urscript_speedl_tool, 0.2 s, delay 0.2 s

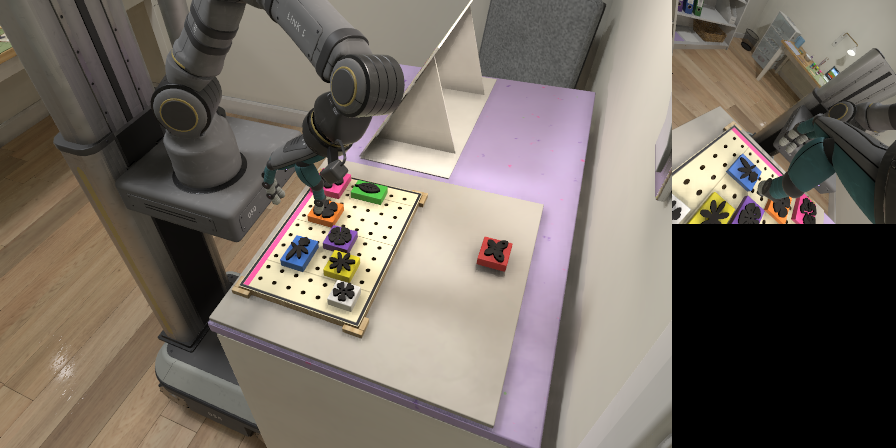R -86 453 506, 1 100 0, -91 1 41, 53, tips 13 6 105, 18 71 105, 3 72 105. Camera 608, -5 70 71, 100 7 0

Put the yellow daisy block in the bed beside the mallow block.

speedl(in_tool([0.000, 0.000, 0.000, 0.00, 0.00, 0.00]), a=5)
rq_move(89)
set_thumb([0.000, 0.000, 0.000])
set_index([0.000, 0.000, 0.000])
set_middle([0.000, 0.000, 0.000])
